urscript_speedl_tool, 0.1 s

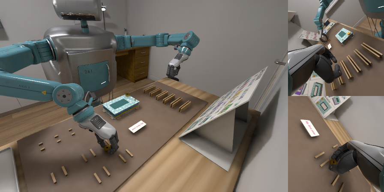R -116 401 307, 0 100 0, 90 0 -43, 20, tips 15 27 124, 24 61 126, 6 63 125. L 171 288 685, 0 100 0, 70 0 72, 2, tips 18 -35 106, 18 -59 108, 6 -44 74. Base. Camera 1230, 2 52 86, 100 -4 0

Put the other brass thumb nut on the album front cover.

speedl(in_tool([0.050, -0.005, -0.089, 0.01, 0.00, -0.18]), a=5) # right
rq_move(248) # right
set_thumb([0.008, 0.040, -0.011]) # right
set_index([0.001, -0.007, -0.011]) # right
set_middle([0.000, -0.018, -0.008]) # right
speedl(in_tool([0.000, 0.000, 0.000, 0.00, 0.00, 0.00]), a=5) # left
rq_move(250) # left
set_thumb([0.000, 0.000, 0.000]) # left
set_index([0.000, 0.000, 0.000]) # left
set_middle([0.000, 0.000, 0.000]) # left
set_base([0.000, 0.000, 0.00])
